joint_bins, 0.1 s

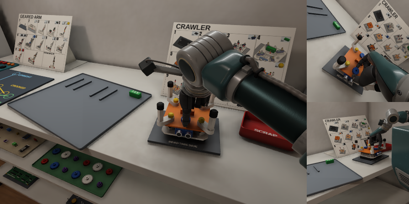R joints 95 43 -82 114 75 -71 42, 517 -23 84, -1 0 -100, 85 53 -1, 15, tips 17 26 124, 15 68 125, 6 45 63, -10 42 56, -22 41 51. Torso joints 552. Camera 171 -230 377, 62 59 -53, 68 -73 -1

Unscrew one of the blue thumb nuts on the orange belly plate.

131 117 125 128 118 100 177 39 128 128 128 128 128 128 128 128 128 128 128 128 128 128 128 128
